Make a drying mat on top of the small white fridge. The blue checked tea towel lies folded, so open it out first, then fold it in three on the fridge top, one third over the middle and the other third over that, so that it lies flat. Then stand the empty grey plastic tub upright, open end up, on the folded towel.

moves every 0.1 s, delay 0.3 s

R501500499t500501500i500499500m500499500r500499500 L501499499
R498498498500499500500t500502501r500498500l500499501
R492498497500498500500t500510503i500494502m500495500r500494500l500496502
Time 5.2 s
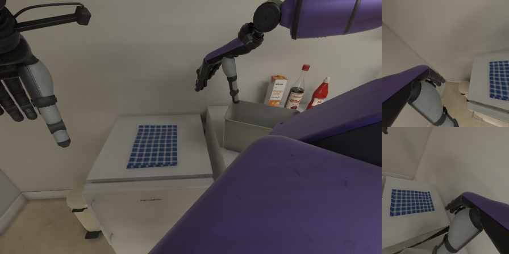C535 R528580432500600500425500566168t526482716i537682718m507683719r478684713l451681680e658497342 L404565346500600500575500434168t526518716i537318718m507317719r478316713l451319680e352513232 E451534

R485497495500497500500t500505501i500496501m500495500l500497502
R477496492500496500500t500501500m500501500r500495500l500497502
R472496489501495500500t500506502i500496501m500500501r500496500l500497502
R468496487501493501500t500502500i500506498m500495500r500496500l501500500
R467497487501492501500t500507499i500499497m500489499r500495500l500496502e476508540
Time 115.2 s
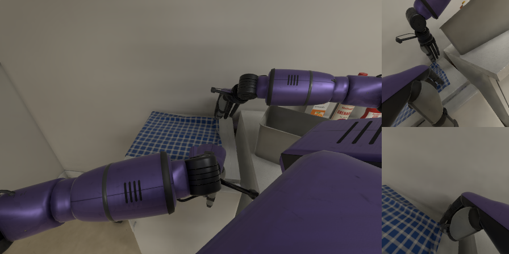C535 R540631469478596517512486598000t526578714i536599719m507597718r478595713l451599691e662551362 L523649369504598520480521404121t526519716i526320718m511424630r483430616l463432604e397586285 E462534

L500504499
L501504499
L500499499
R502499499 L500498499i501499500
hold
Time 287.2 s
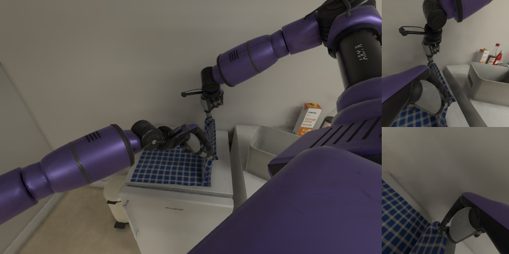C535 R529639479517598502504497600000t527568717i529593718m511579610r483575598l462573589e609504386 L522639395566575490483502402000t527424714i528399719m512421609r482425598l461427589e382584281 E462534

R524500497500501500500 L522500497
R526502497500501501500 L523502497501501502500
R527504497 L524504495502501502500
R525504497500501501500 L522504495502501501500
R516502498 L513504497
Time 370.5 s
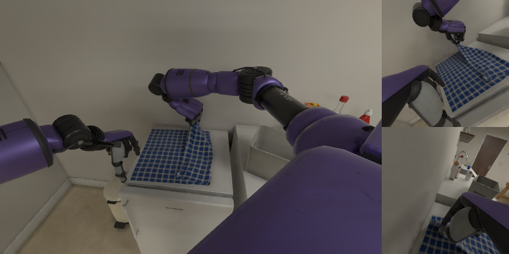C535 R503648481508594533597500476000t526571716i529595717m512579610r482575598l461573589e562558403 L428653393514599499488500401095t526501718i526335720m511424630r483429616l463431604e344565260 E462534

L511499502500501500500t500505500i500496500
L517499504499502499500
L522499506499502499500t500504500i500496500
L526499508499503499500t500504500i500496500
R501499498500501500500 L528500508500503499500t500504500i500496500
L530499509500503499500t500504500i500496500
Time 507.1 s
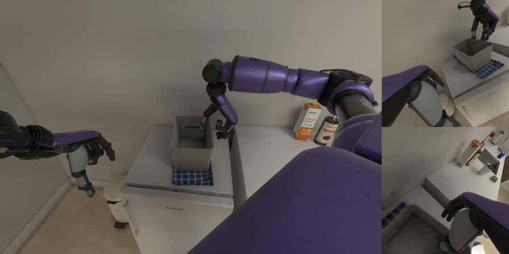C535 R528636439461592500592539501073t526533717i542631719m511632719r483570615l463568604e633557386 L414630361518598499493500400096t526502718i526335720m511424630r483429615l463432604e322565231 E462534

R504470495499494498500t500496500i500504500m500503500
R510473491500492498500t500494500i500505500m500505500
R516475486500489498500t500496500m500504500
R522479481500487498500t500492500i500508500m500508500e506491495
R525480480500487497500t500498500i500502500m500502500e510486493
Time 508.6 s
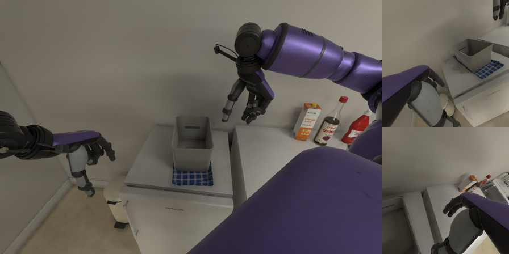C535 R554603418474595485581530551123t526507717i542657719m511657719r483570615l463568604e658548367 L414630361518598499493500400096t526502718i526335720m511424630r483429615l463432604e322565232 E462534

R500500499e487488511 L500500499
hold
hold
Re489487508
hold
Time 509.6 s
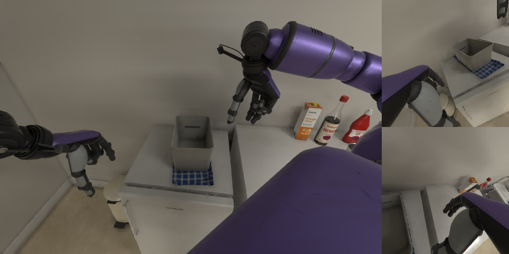C535 R557602416476596483579529554124t527507717i542657719m511657719r483570615l463568604e660546365 L414630361518598499493500400096t526502718i526335720m511424630r483429615l463432604e322564231 E462534

hold
hold
Re491480507
hold
Re491479506
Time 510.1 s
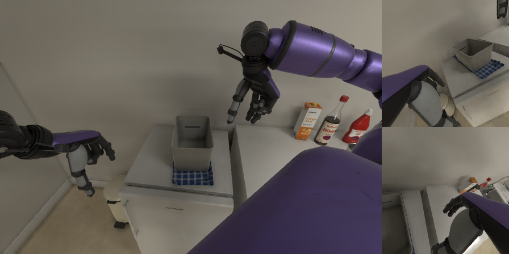C535 R557602416476596483579530554124t527507717i542657719m511657719r483570615l463568604e660545365 L414630361518598499493500400096t526502718i526335720m511424630r483429615l463432604e322564231 E462534

hold
Re491478505
hold
R506498495501499500500t500497500i500503500m500503500
R511498491501497499500
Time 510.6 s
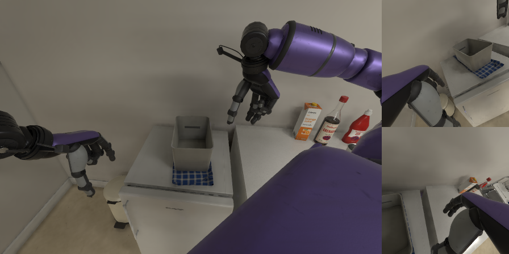C535 R557602416476596483579529554124t527507717i542657719m511657719r483570615l463568604e660543364 L414630361518598499493500400096t526502718i526335720m511424630r483429615l463432604e322565231 E462534

R514498489501495499500
R514498488500495499500e501498499
R510497491500496499500t500497500i500503500m500503500
R505497495
hold
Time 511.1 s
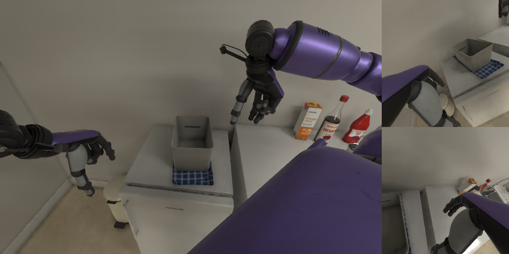C535 R561602413477596484576528558130t527504717i542660719m511660719r483570615l463568604e664551361 L414630361518598499493500400096t526502718i526335720m511424630r483429615l463432604e322564231 E462534

hold
R504498497499500499500
hold
hold
hold
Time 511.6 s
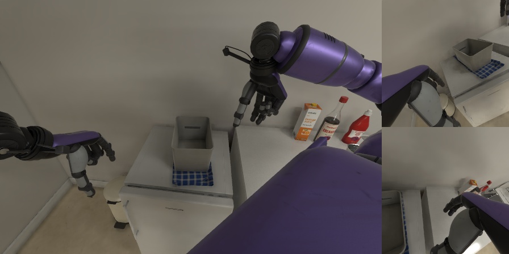C535 R562602412477596484575528560135t527501717i542663720m511663719r483570615l463568604e664554361 L414631361518598499493500400096t526502718i526335720m511424630r483429615l463432604e322565231 E462534

hold
hold
hold
hold
R504499498
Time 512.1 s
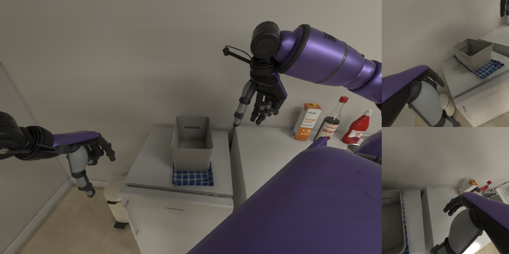C535 R562602411477596483574528560135t527501717i542663720m511663719r483570615l463568604e664554361 L414631361518598499493500400096t526502718i526335720m511424630r483429615l463432604e322565231 E462534

hold
hold
hold
hold
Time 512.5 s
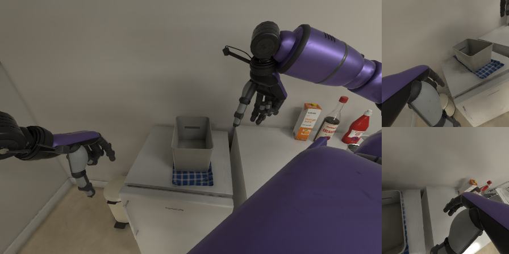C535 R562602411477596483574528560135t527501717i542663720m511663719r483570615l463568604e664554361 L414631361518598499493500400096t526502718i526335720m511424630r483429615l463432604e322565231 E462534

hold
hold
hold
hold
hold
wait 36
done
